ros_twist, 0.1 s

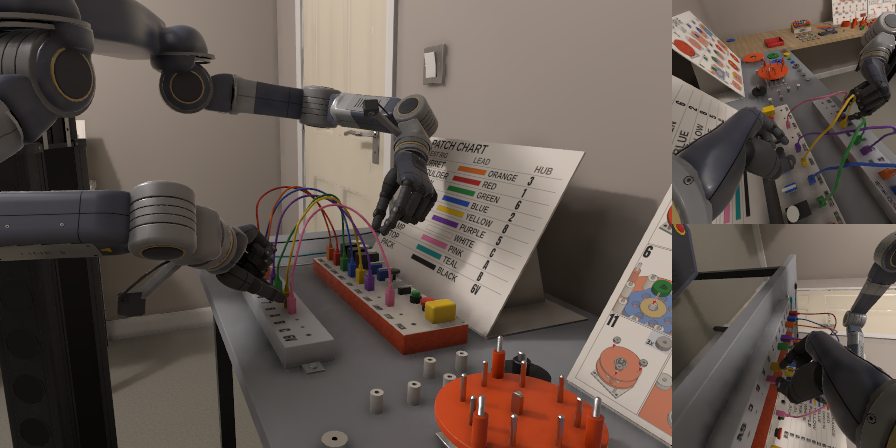R 364 -158 61, 62 41 -67, -49 87 8, 5, tips 12 35 123, 15 64 126, 7 45 63, -10 43 56, -22 42 51. L 504 7 128, -45 -25 -85, -49 87 0, 9, tips 15 -30 124, 16 -64 126, 6 -44 74, -10 -40 66, -22 -39 60. Base. Camera 554 -814 316, -15 96 -22, 99 15 0

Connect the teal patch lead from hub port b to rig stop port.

right_twist: {linear: {x: -0.063, y: 0.016, z: 0.092}, angular: {x: -0.37, y: 0.41, z: 0.07}}
right_gripper: {position: 0.005}
right_thumb: {thumb_x: 0.010, thumb_y: -0.010, thumb_z: 0.000}
right_index: {index_x: 0.000, index_y: 0.000, index_z: 0.000}
right_middle: {middle_x: 0.000, middle_y: -0.020, middle_z: 0.010}
right_ring: {ring_x: 0.000, ring_y: 0.000, ring_z: 0.000}
right_little: {little_x: 0.000, little_y: 0.000, little_z: -0.010}
left_twist: {linear: {x: -0.077, y: 0.176, z: 0.001}, angular: {x: 0.22, y: -0.46, z: 0.00}}
left_gripper: {position: 0.009}
left_thumb: {thumb_x: 0.000, thumb_y: 0.000, thumb_z: 0.000}
left_index: {index_x: 0.000, index_y: 0.000, index_z: 0.000}
left_middle: {middle_x: 0.000, middle_y: 0.000, middle_z: 0.000}
left_ring: {ring_x: 0.000, ring_y: 0.000, ring_z: 0.000}
left_little: {little_x: 0.000, little_y: 0.000, little_z: 0.000}
cmd_vel: {linear: {x: 0.000, y: 0.000}, angular: {z: 0.00}}
